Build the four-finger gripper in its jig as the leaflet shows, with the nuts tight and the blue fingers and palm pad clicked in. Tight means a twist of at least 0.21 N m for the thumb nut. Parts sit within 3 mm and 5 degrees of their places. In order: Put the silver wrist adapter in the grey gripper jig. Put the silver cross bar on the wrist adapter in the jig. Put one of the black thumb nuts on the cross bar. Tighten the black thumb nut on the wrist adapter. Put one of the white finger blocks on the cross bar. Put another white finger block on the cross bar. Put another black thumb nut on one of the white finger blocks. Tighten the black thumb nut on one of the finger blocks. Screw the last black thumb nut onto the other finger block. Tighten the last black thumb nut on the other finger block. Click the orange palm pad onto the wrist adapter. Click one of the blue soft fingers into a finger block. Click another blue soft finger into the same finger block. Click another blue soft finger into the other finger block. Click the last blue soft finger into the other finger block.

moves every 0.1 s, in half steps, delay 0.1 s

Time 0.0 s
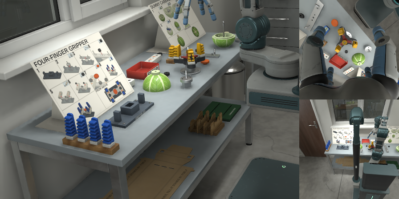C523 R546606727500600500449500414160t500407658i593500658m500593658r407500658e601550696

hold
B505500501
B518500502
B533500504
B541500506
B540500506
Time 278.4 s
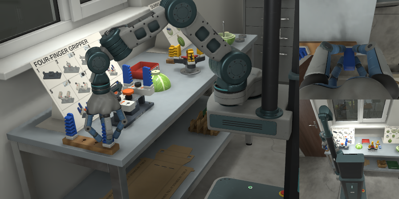C523 R455660558500600500526500404032t500475656i525500657m500526657r474500657e519565574

Rr541500472
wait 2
R500484500
R500466503
R504448511
R507438522
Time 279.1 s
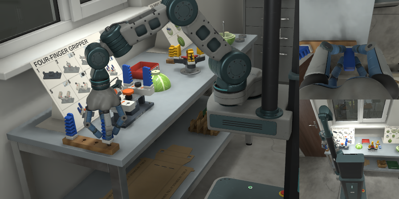C523 R455655558500600500526500404032t500475656i525500657m500526657r474500657e520564574

R517434544
R526438565
R529448582e543476530
R533458590498502499500e543480530
R534466591
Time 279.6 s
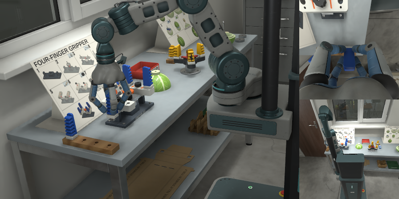C523 R460639574499600500526500403032t500475656i525500657m500526657r474500657e529557581

R533474593
R531484586501502498500
R529490576
R524498564
R517504550
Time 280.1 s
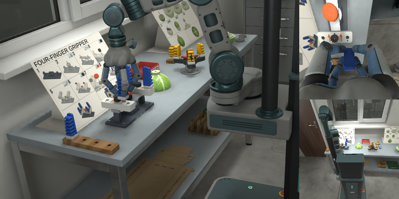C523 R469634596499600499525499403032t500475656i525500657m500526657r474500657e538552588

R511510530
R505512515
R503510505
hold
hold
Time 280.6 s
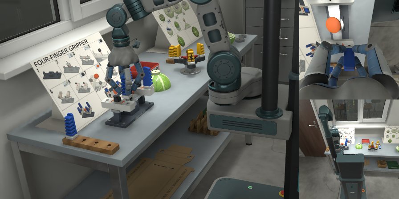C523 R471636602500600499525499403032t500475656i525500657m500526657r474500657e539552590

hold
R499506502495502503500
R499512502492504506500
R500514500495502503500
R501512498t500526486
R500516500
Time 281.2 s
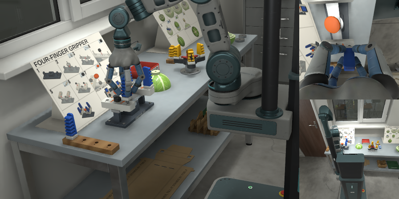C523 R470638602497600496523497403032t500475656i525500657m500526657r474500657e540552591

R499520502
R499524502
R500518500
R500516500
R500522500
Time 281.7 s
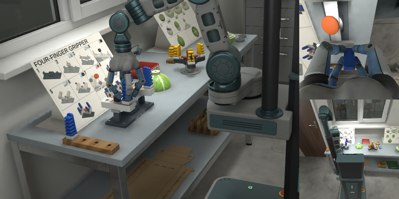C523 R471642602497600496524496403032t500475656i525500657m500526657r474500657e538552591

hold
R500518500t500527485
R499506502498502499500
R498494499
R498492499
